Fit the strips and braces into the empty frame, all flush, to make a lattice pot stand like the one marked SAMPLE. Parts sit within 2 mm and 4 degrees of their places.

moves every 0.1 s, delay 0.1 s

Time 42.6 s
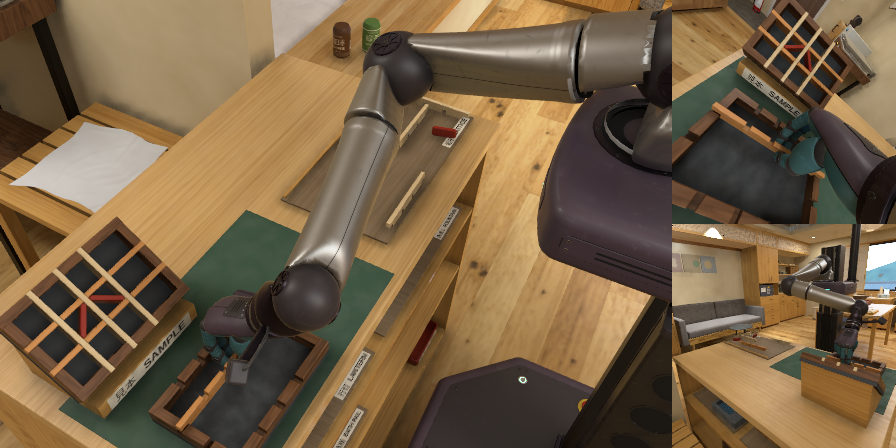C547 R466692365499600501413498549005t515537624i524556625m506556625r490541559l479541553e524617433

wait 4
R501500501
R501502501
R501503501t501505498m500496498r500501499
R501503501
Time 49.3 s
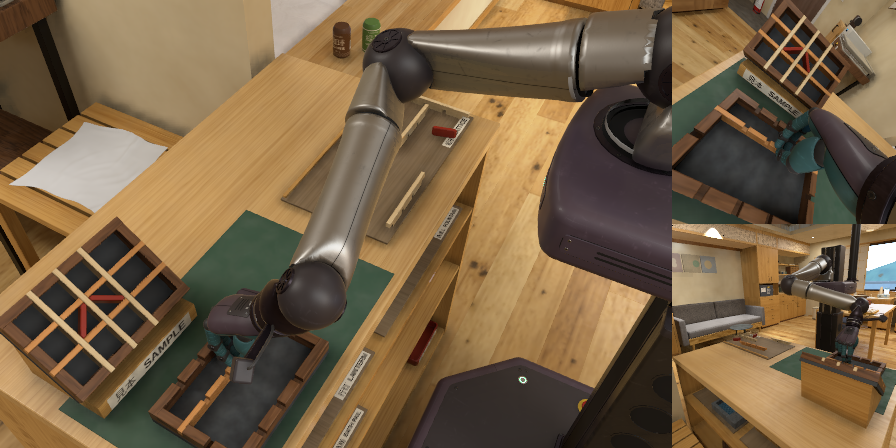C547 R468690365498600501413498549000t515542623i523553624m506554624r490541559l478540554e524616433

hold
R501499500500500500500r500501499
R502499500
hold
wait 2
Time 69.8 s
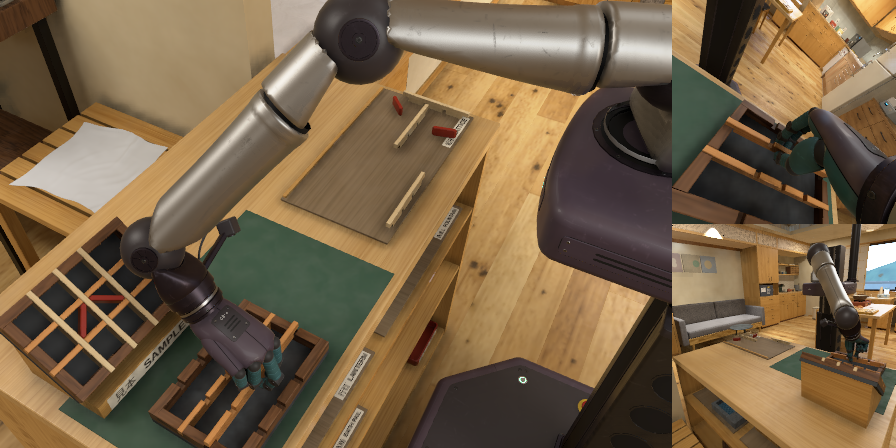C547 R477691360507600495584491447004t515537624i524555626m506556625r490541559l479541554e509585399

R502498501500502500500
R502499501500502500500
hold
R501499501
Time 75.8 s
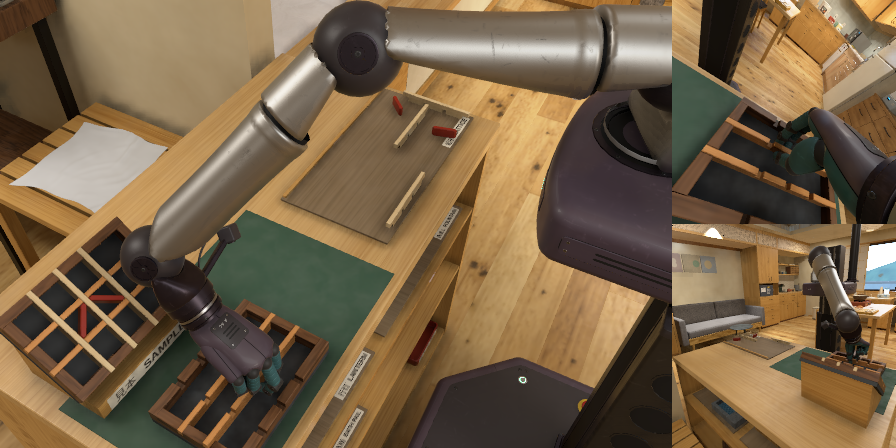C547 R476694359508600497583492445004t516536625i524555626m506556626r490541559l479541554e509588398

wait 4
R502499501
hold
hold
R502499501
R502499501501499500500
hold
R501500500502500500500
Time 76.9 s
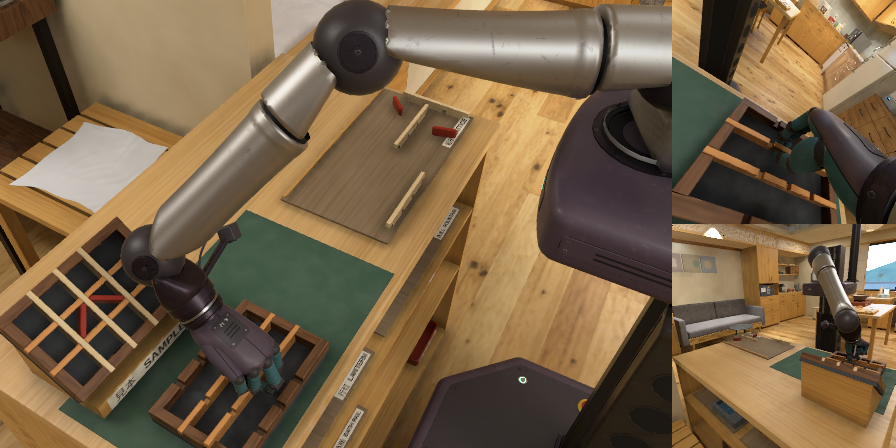C547 R477694360508600498583492445004t516537625i524555626m506556626r490541559l479541554e509588397

hold
R501501500502500499500
R501502501
R501502501502500499500
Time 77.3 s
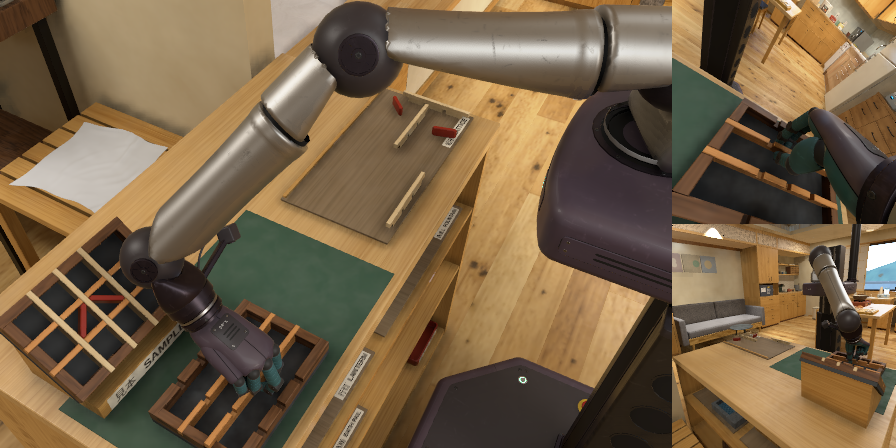C547 R477694360509600500583492445004t516537625i524555626m506556626r490541559l479541554e509588396

R501502501
R501499500500500500500
hold
hold
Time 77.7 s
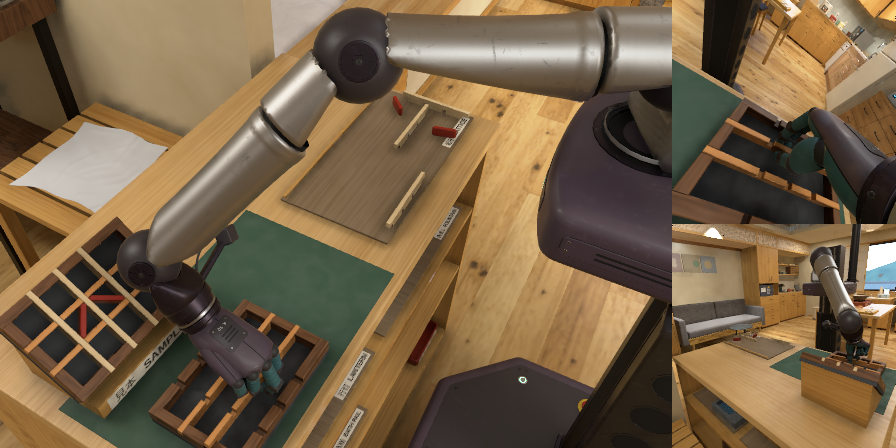C547 R476694360510600501583492445004t516537625i524556626m506557626r490541559l479541554e509589396

hold
hold
hold
R502499501501500500500
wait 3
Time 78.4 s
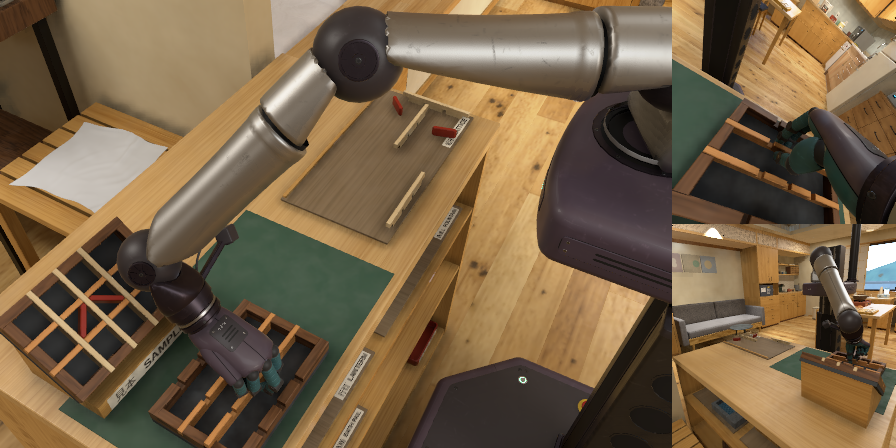C547 R477694360510600501583493445004t515537625i524556626m506557626r490541559l479541554e509589396

hold
R501499501
hold
R501499501500501500500
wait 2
Rm500495498
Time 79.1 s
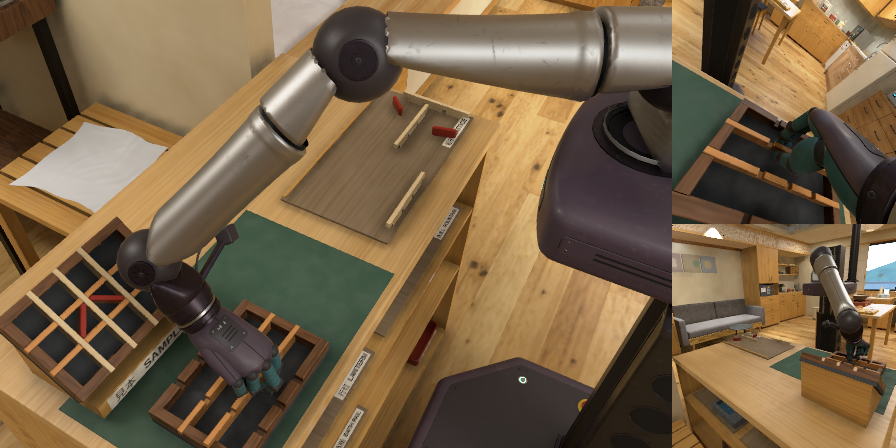C547 R476694360510600501583493445004t515537625i524555626m506556626r490541559l479541554e509589396

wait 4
R502500501
hold
R501501501
R501501501
R501501500
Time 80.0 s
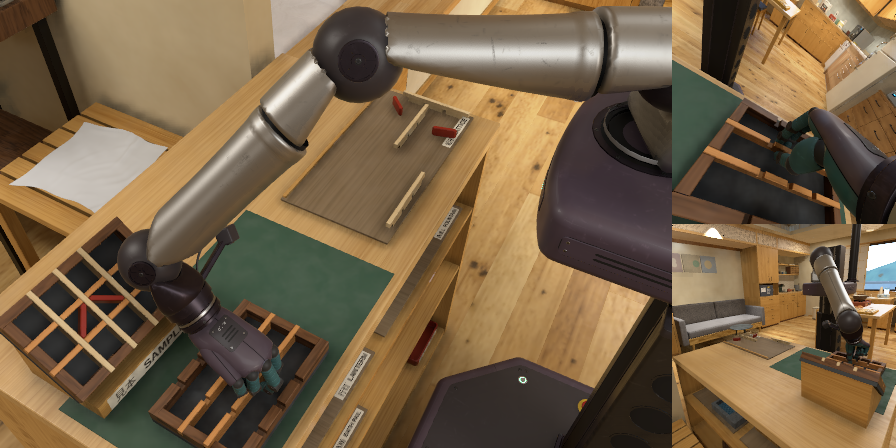C547 R476694360510600501583492445004t515537625i524555626m507556626r490541559l479541554e509589396

hold
R501501500
R501502500
R501499500
R502499501
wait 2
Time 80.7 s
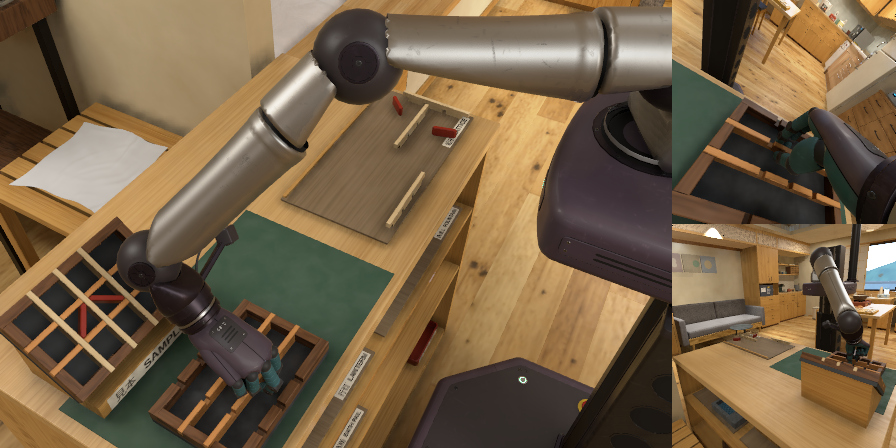C547 R476694360510600501583493445004t515537625i524556626m507556626r490541559l479541554e509589396

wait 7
Rt501507498
Rt501503499i500498499m500498499
R501499500t500499500i500501500m500501500
Rt500498500i500503500m500503500
Rt500496500i500505500m500504500
Rt500495500i500506500m500505500r500500502l500500502
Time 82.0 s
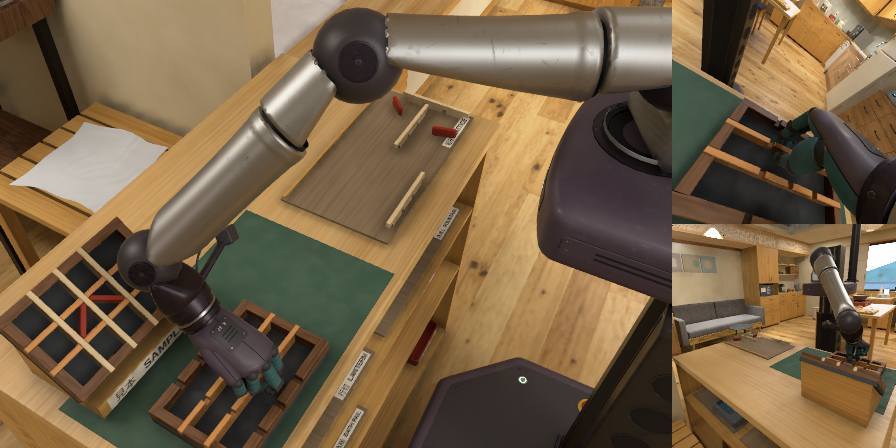C547 R476694360510600501583493444009t515535624i524558626m507559626r490541559l479541554e509589396

Rt500495500i500504500m500503500l500498503
Rt500496500
Rt500496500r500500502l500498503
Rt500495500i500502500m500502500l500500502
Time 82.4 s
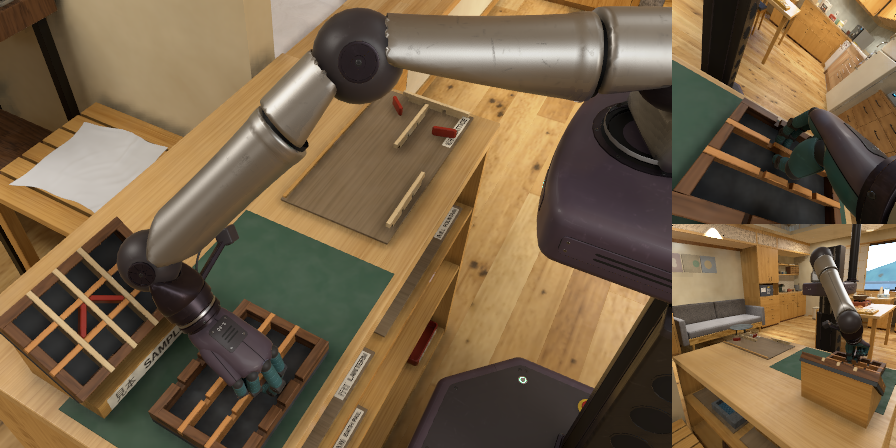C547 R476694360510600501583493444017t515530624i524562626m507562626r490541562l478539557e509589396

Rr500500502
R501498500i500501500r499500502l501500502
R501495500m500500499
R502491500t499500500r500500502
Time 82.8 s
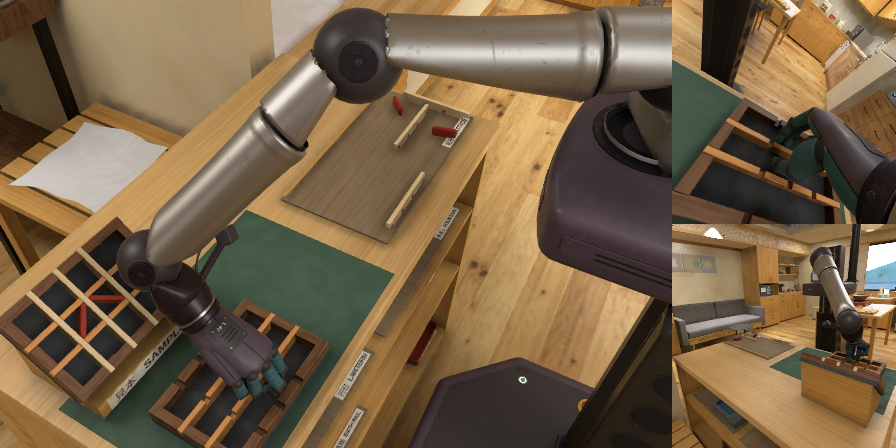C547 R476694360510600501583493445022t515527624i524564626m507564626r490541564l479539559e509589396

R502487500t500503500
R502485500r500499501
R502486500
R502489500
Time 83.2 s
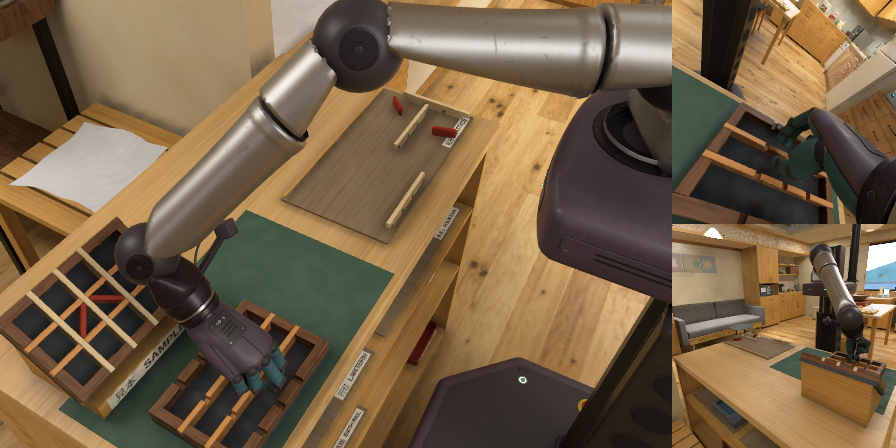C547 R477690360510600501583493444019t515529624i524564626m507563625r490540566l479539560e509585397

R501493500
R501496500
hold
hold
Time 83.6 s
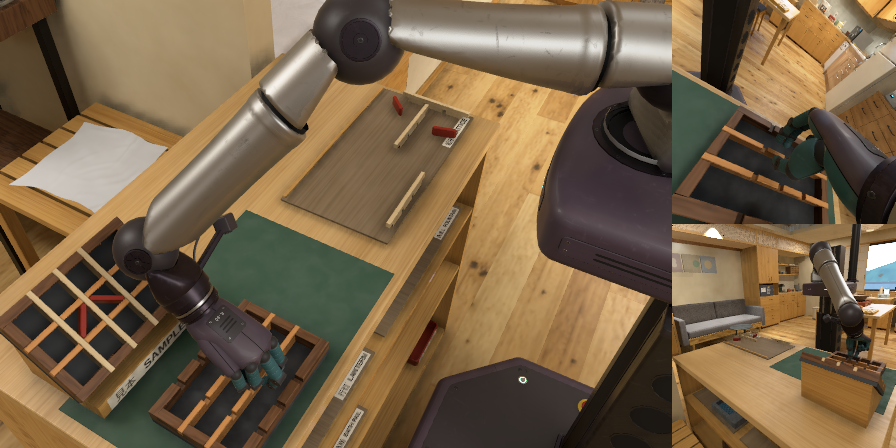C547 R476688359510600501583493444019t515530624i524564626m507563625r490540566l479539560e509584397

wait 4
R502494502
R504489505m500501500
R507483511
R512481518500499501500i500501500
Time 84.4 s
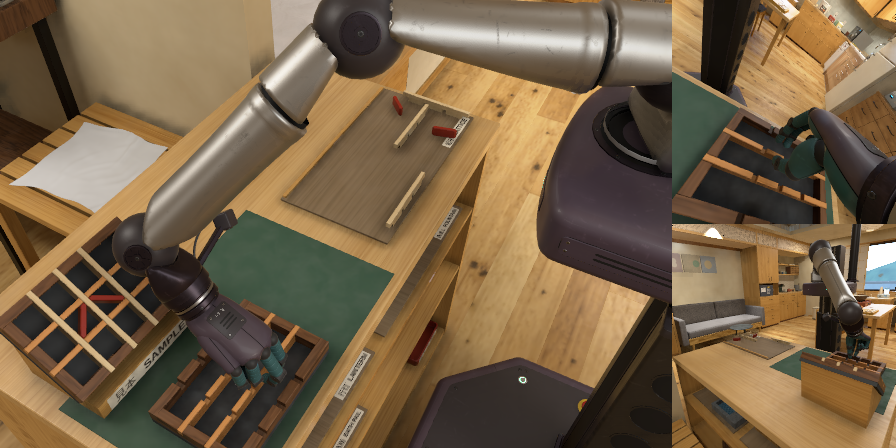C547 R477686361510600501583493444019t515529624i524564626m507564625r490540566l479539560e509580398

R518483527
R524487537500499501500t500499500m500501500
R531492546500499501500i500501500
R535495553499499502500
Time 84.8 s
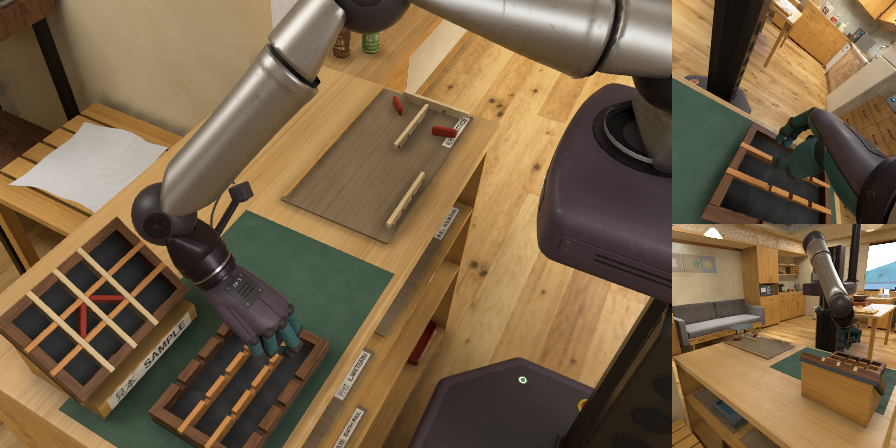C547 R484681371508600501584494446021t515529624i524565626m507565625r490540566l479539560e512570407

R537498556499498502500
R537499558t500499500i500501500
R537500558500498501500e517479534
R537500559500499501500
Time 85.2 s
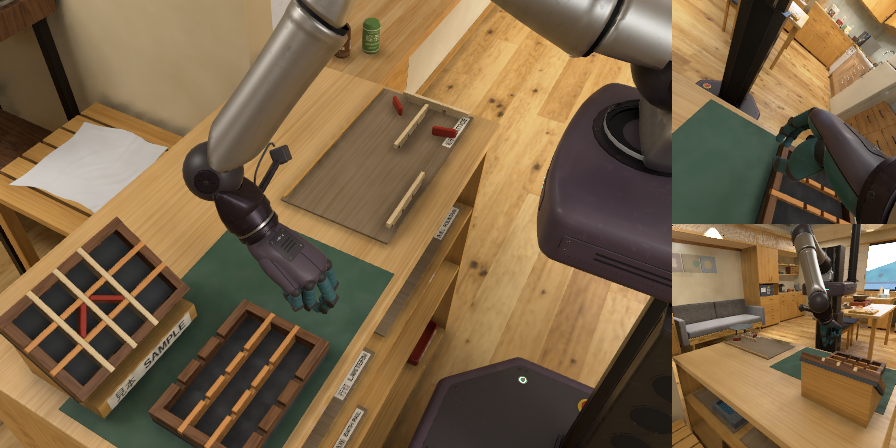C547 R496681390506600501585495447022t515528624i524566626m507565625r490540566l479539560e517562420

R537499559500499502500
R537499561500499502500
R537499561500498502500
R538499560e522487530
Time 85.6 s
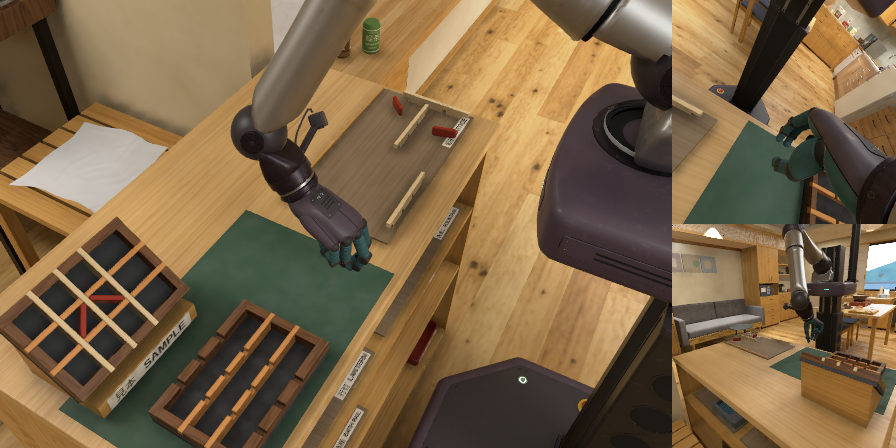C547 R508681410504600501586497448023t515528624i524566626m507565625r490540566l479539560e525556432

R538499559499498501500e526490534
R538499559e530494540
R539502559500498502500e537499548
R540504558500499502500e540503549
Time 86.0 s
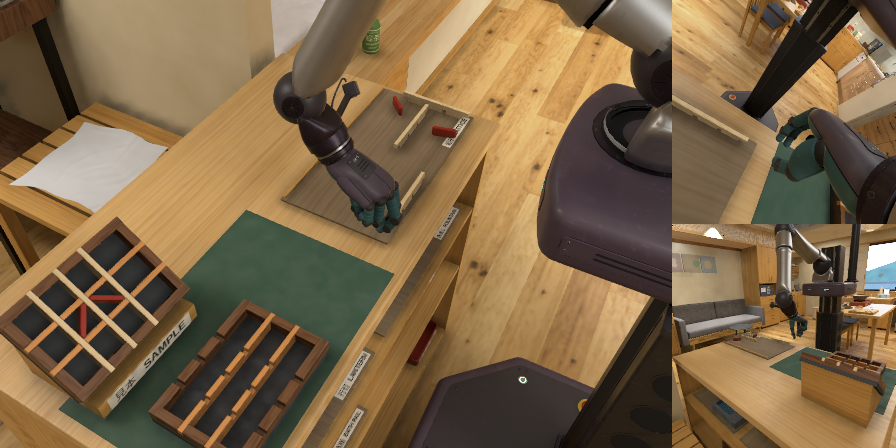C547 R521681429502600500587498450023t515528624i524566626m507565625r490540566l479539560e535553445

R537509553500499502500e538508545
R532512547500499501500e534513539
R525514537500499501500e528516532
R519515528
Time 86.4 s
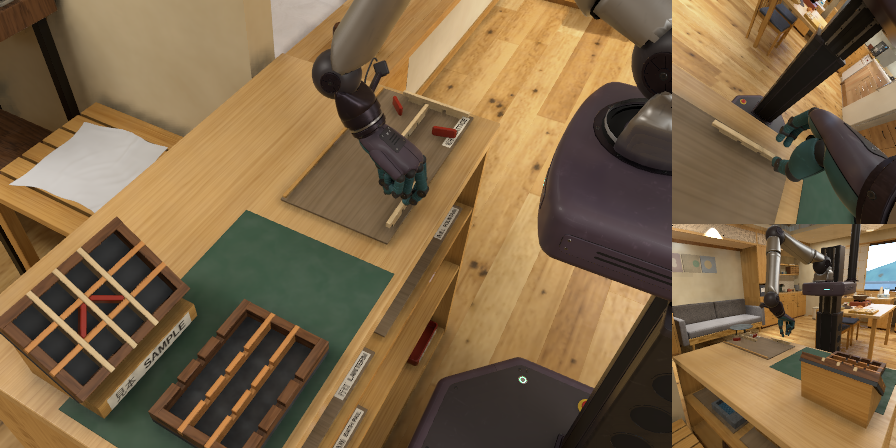C547 R532685445500600499587499451023t515528624i524566626m507565625r490540566l479539560e547556458

R512514518
R506512510
R502508504
hold
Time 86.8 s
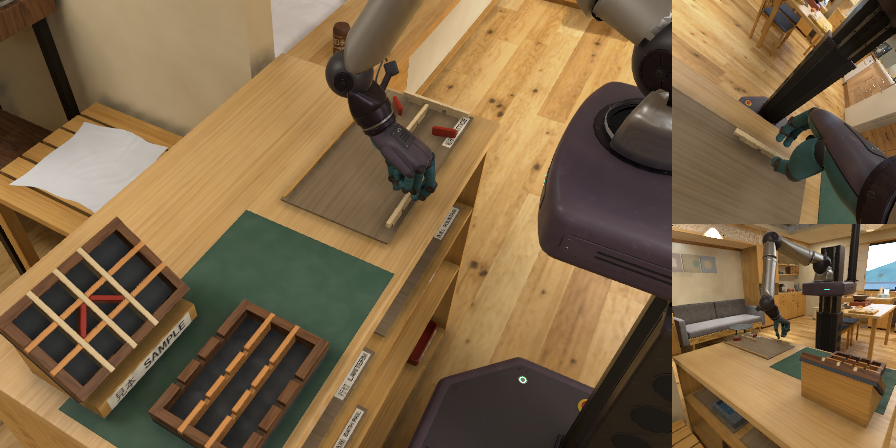C547 R535689450500600499587500451023t515528624i524566626m507565625r490540566l479539560e549560462

R501501500
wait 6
R500500499
hold
hold
R500501499
R500502499500499501500
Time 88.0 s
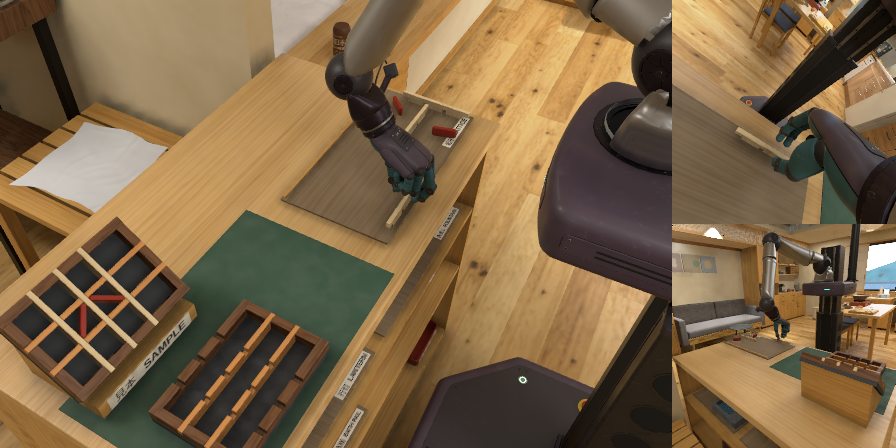C547 R534690450500600500587500451023t515528624i524566626m507565625r490540566l479539560e549561462

R500506500
R500509500t500501500i500498500
R500511500m500499500
R500511500m499500500
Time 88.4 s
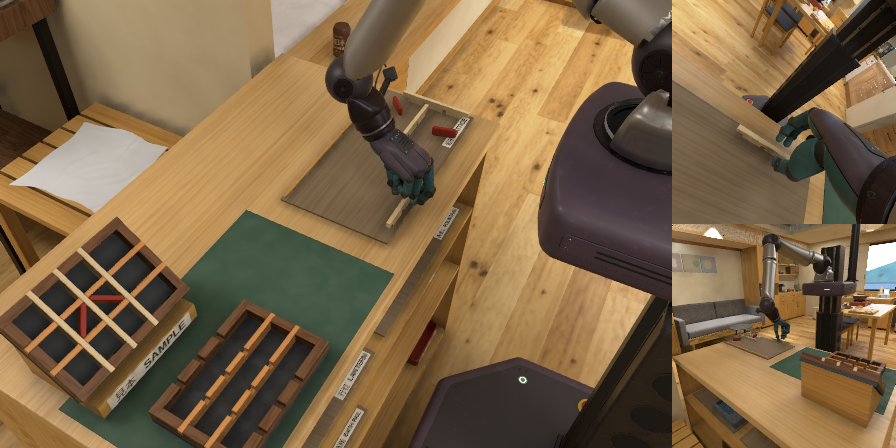C547 R534692450499600500588500452021t515528624i524565626m507565625r490540566l479539560e548563462

R501509500t500505499i499497499m499498499r500500499l500501499
R501506500t500501500i500499500m500501500r500500501l500501500
Rt500504499i500497499m500498500r500500499l500500499
Rt500504499m500498500r500500497l500500498
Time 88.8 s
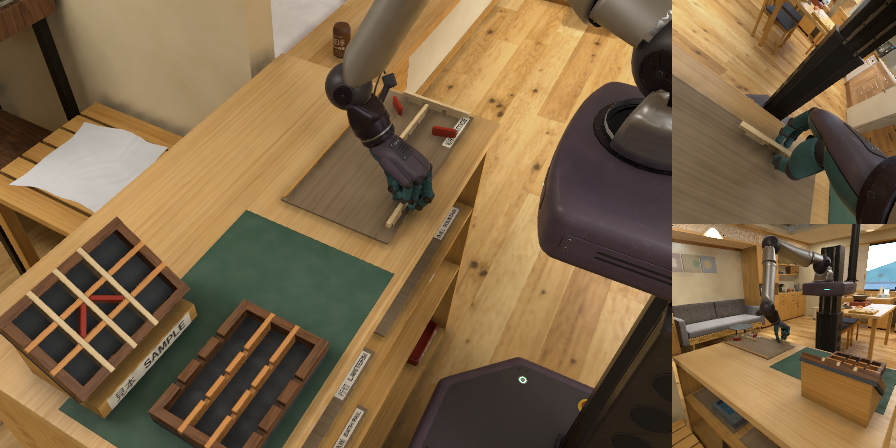C547 R534695450499600500588500452018t515531624i524562625m506565625r490540566l479539559e548565462

Rr500500497
R501500500t500499500i500501500m500501500r500500501l500500501
Rt500501500i500499500m500499500r500501501l501500500
R501501500r500501498l500501498
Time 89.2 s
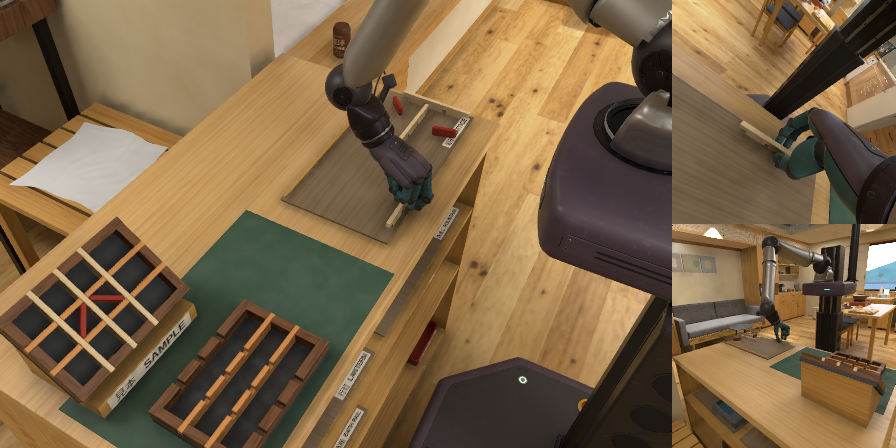C547 R534695450499600500588500452014t515533623i524561625m506563625r490540565l479539558e548565462

Rr500500497l501500497
Rt500497501i500502501m500501501r500500502l500500502
Rt500501500i499500500m500499500r500500503l500499503
Rt500499501i500500501m500498500r500500503l500500503
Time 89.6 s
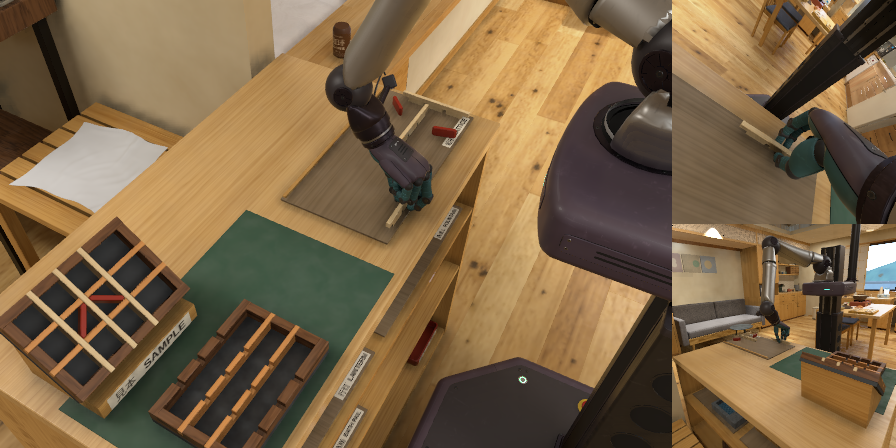C547 R534695450499600500588500452014t515533624i524561625m506562625r490540565l479539558e548565462

Rt500502500i500499500
Rt500498500i500501500m500501500r500500501
Rt500499501i500499500m500500501
Rt500503500i500496500m500496500
hold
Rt500505500i500495500m500495500
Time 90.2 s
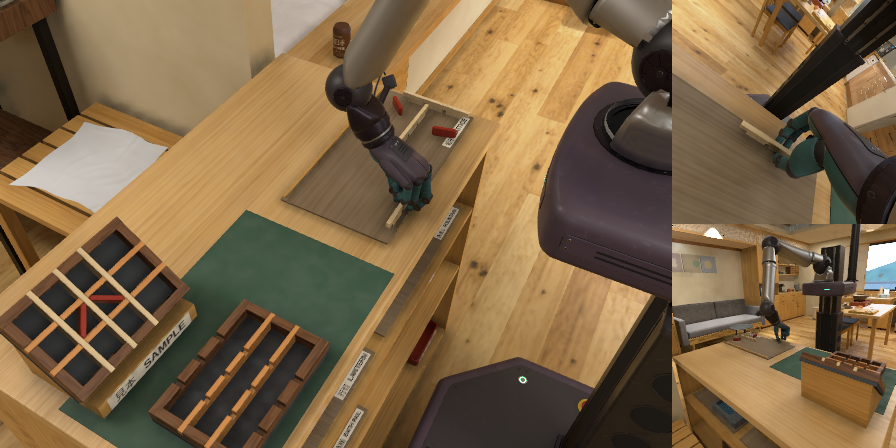C547 R534695450499600500588500452009t515535624i524559625m506559625r490540566l479539559e548565462

Rt500504500i500495500m500495500
Rt500500499i500499500m501500500
Rt500505498i499498498m500499498r500500499l500500499
Rm500499498r500500497l500500497
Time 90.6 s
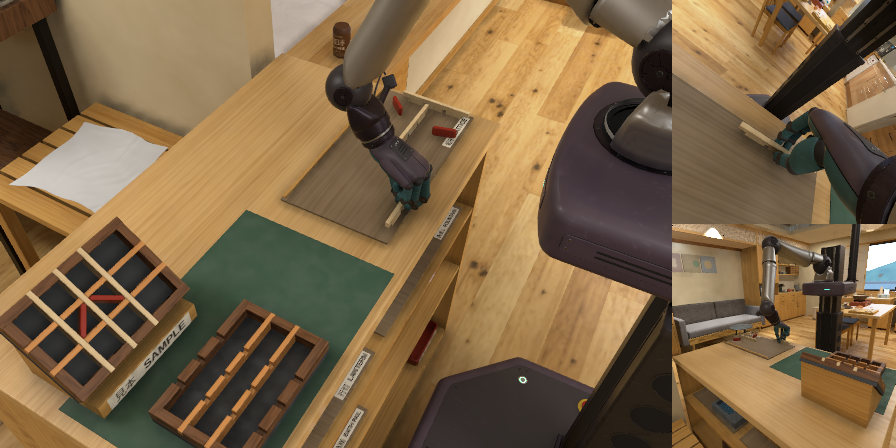C547 R534695450499600500588500452006t515535624i524556626m507556626r490540566l479539559e548565462

Rt501507499i500498499m499497499
Rt501505499r500500497
Ri500497500m500497499r500500497l501501498
Rl501501498
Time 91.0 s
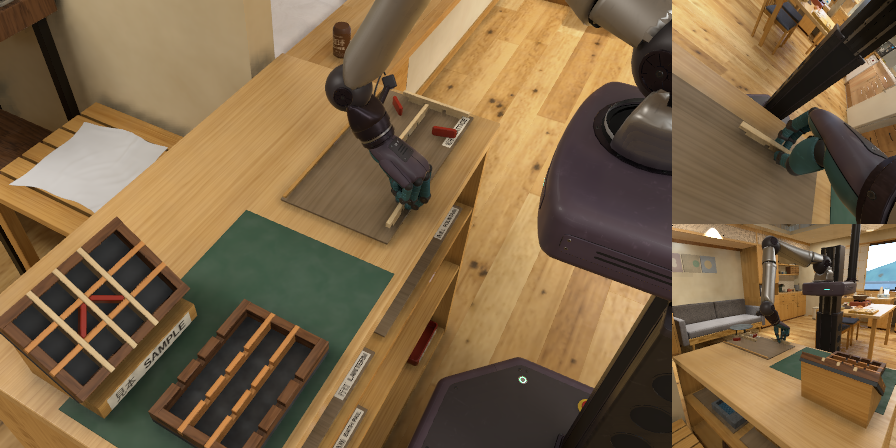C547 R534695450499600500588500452005t515537624i524557625m506557625r490540563l478539557e548565462

Rr500501498l500501498
hold
hold
R500497500i499497499r500501498l500500499
R500494500
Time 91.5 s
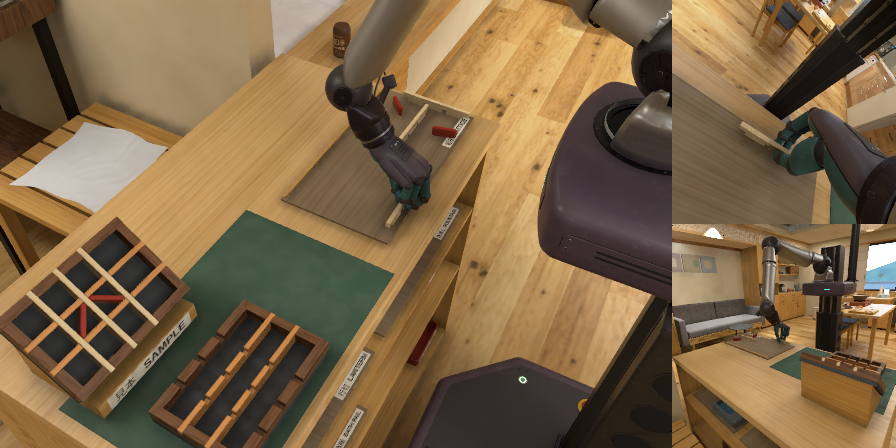C547 R534695450499600500588500452005t515537624i524556626m506556625r490541560l478541554e548565462

R500489500
R500485499500501500500
R497479494500503500500
R493475487500505500500
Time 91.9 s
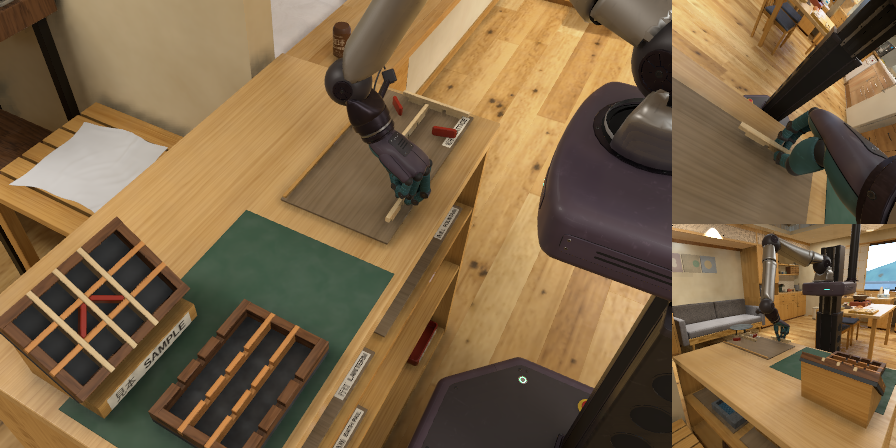C547 R534691450499600500587500451005t515536624i524556626m506556625r490542559l478541553e549562462

R486477477500510500500
R480481467500514500500
R474489459500518500500
R470494455500520500500
